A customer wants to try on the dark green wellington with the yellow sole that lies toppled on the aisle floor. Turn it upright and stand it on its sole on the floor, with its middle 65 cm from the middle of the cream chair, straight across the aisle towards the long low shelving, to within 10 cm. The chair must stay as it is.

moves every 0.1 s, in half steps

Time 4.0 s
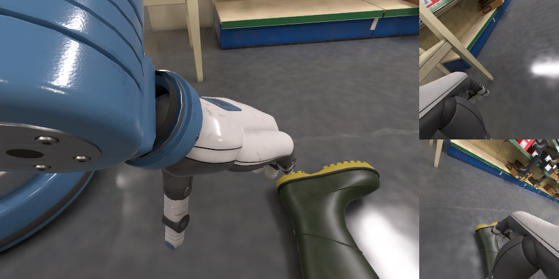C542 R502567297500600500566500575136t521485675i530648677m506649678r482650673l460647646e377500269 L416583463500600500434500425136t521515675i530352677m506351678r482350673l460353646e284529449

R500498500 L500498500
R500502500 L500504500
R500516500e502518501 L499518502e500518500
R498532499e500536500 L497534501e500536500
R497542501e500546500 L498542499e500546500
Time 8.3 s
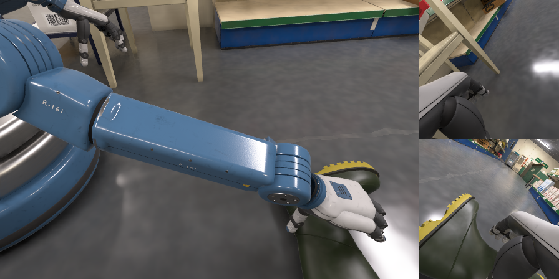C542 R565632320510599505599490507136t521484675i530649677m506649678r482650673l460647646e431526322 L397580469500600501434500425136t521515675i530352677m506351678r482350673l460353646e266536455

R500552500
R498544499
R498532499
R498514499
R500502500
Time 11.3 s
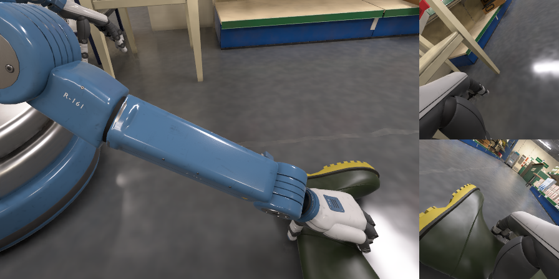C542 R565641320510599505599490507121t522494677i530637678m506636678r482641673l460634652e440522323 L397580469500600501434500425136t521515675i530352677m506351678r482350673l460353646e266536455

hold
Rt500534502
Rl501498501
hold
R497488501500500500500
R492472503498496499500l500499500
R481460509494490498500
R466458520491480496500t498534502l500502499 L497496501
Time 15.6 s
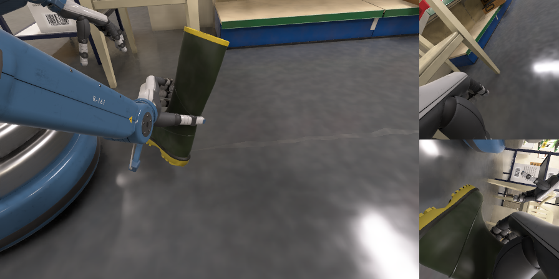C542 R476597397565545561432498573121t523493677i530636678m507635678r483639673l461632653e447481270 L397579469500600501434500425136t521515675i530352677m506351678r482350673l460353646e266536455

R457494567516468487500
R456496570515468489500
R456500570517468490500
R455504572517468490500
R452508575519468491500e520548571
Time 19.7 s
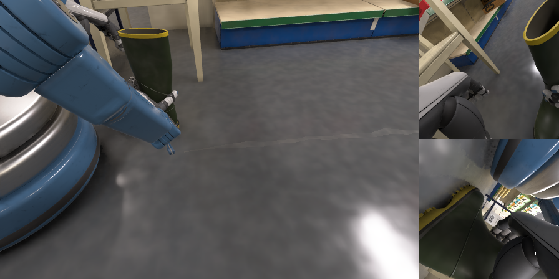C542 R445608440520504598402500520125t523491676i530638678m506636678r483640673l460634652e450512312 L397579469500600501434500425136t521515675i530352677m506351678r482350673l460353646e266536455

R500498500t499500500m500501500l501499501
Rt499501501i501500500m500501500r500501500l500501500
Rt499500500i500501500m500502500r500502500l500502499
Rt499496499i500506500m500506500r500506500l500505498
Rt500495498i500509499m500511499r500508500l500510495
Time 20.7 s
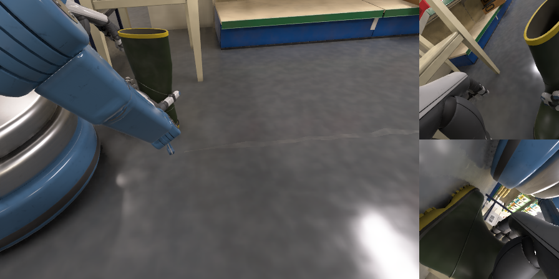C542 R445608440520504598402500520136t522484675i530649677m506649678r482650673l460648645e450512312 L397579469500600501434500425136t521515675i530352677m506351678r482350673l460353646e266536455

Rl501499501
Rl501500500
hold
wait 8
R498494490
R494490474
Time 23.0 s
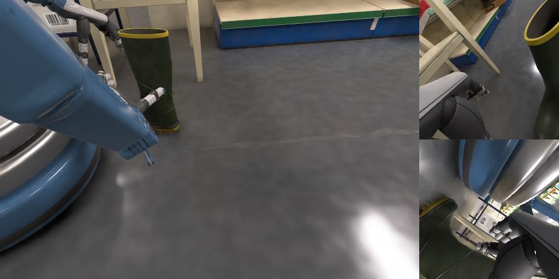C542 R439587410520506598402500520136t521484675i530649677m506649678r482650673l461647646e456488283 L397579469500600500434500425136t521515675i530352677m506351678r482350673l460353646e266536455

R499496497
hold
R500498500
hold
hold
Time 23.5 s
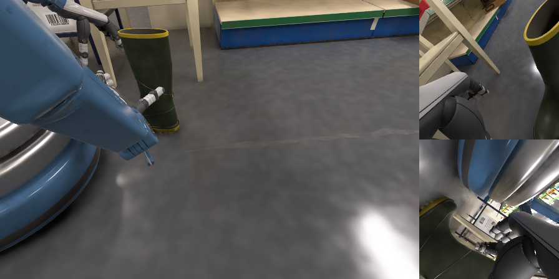C542 R439587410520505598402500520136t521484675i530649677m506649678r482650673l461647646e455488283 L397579469500600501434500425136t521515675i530352677m506351678r482350673l460353646e266536455

hold
hold
hold
hold
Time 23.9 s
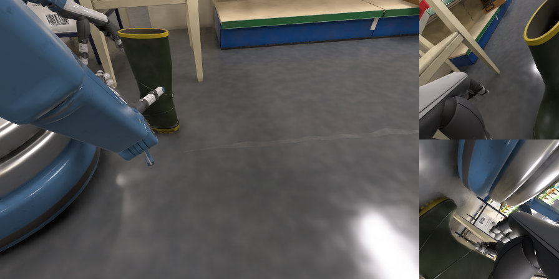C542 R439587410520504598402500520136t521484675i530649677m506649678r482650673l461647646e455488283 L397579469500600501434500425136t521515675i530352677m506351678r482350673l460353646e266536455

hold
hold
hold
hold
hold
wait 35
done
